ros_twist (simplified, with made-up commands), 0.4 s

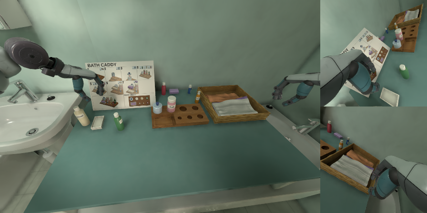R 616 -638 188, 5 0 -100, 100 0 5, 26, tips 22 35 153, 30 81 154, 6 82 155. L 732 273 196, 1 0 -100, -76 65 -1, 42, tips 22 -27 153, 30 -89 154, 6 -90 155. Base. Head -6 41. Camera 239 -9 527, 75 -7 -66, -10 -100 0

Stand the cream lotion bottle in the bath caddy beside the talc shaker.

right_twist: {linear: {x: 0.000, y: 0.000, z: 0.000}, angular: {x: 0.00, y: 0.00, z: 0.00}}
right_gripper: {position: 0.027}
right_thumb: {thumb_x: 0.000, thumb_y: 0.000, thumb_z: 0.000}
right_index: {index_x: 0.000, index_y: 0.000, index_z: 0.000}
right_middle: {middle_x: 0.000, middle_y: 0.000, middle_z: 0.000}
left_twist: {linear: {x: -0.003, y: 0.198, z: -0.039}, angular: {x: 0.01, y: 0.01, z: 0.01}}
left_gripper: {position: 0.043}
left_thumb: {thumb_x: 0.000, thumb_y: 0.000, thumb_z: 0.000}
left_index: {index_x: 0.000, index_y: 0.000, index_z: 0.000}
left_middle: {middle_x: 0.000, middle_y: 0.000, middle_z: 0.000}
cmd_vel: {linear: {x: 0.000, y: 0.000}, angular: {z: 0.000}}
head: {pan: 0.00, tilt: 0.00}
